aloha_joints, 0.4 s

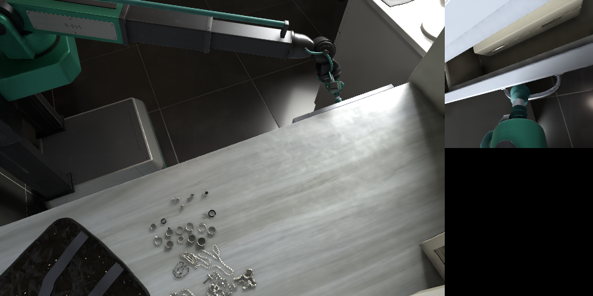R joints 25 81 214 214 -31 -56 -93, 903 -493 677, 22 -58 -79, -95 7 -31, 40. Torso joints 472. Camera 349 -963 1509, 14 48 -86, 93 -36 -4
[0.440, 1.412, 0.214, 0.214, -0.549, -0.976, -1.626, 1.00, 0.472]

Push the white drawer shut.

[0.487, 1.414, 0.225, 0.225, -0.543, -0.949, -1.671, 1.00, 0.472]
